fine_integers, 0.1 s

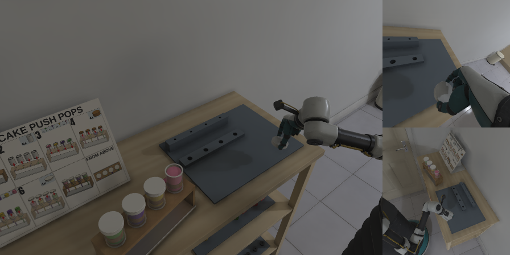R 356 -420 93, 20 15 -97, 12 -98 -13, 35, tips 15 12 124, 15 80 125, 6 44 64, -10 42 58, -22 41 52. Base. Camera 436 407 803, 22 -73 -65, -96 -30 1
35587,-42019,9322,-29805,-1631,-3218,3508,1489,1184,12402,1517,7957,12539,638,4427,6433,-973,4185,5804,-2160,4079,5240,0,0,0

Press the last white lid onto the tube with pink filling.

38577,-39615,10800,-29301,-4319,-3109,1984,1510,1906,12410,1575,7183,12475,640,4436,6434,-985,4125,5844,-2133,4081,5234,12,14,-4
